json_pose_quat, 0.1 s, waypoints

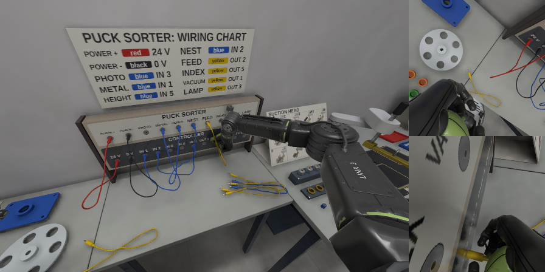R 646 -250 133, 52 53 -67, -5 -76 -64, 15, tips 17 26 106, 17 68 108, 7 44 74, -10 41 65, -22 40 60. L 348 299 327, -4 -87 -49, -37 -44 82, 14, tips 17 -26 106, 17 -68 108, 7 -44 74, -10 -40 66, -21 -39 59. Base. Head -17 36. Camera 107 -24 608, 77 -24 -59, -29 -96 0
{"right": {"position": [0.646, -0.250, 0.133], "rotation": [0.322, -0.906, 0.117, -0.248], "gripper": 0.015, "thumb": [0.017, 0.026, 0.106], "index": [0.017, 0.068, 0.108], "middle": [0.007, 0.044, 0.074], "ring": [-0.010, 0.041, 0.065], "little": [-0.022, 0.040, 0.060]}, "left": {"position": [0.348, 0.299, 0.327], "rotation": [0.500, 0.845, -0.174, 0.077], "gripper": 0.014, "thumb": [0.017, -0.026, 0.106], "index": [0.017, -0.068, 0.108], "middle": [0.007, -0.044, 0.074], "ring": [-0.010, -0.040, 0.066], "little": [-0.021, -0.039, 0.059]}, "base": [0.000, 0.000, 0.000], "head": [-0.297, 0.627]}

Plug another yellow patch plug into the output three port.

{"right": {"position": [0.629, -0.278, 0.164], "rotation": [0.322, -0.906, 0.113, -0.250], "gripper": 0.016, "thumb": [0.017, 0.025, 0.106], "index": [0.017, 0.069, 0.108], "middle": [0.007, 0.044, 0.075], "ring": [-0.010, 0.040, 0.066], "little": [-0.021, 0.039, 0.059]}, "left": {"position": [0.349, 0.299, 0.327], "rotation": [0.499, 0.846, -0.171, 0.078], "gripper": 0.013, "middle": [0.007, -0.044, 0.073], "ring": [-0.010, -0.040, 0.065], "little": [-0.021, -0.038, 0.058]}, "head": [-0.286, 0.627]}
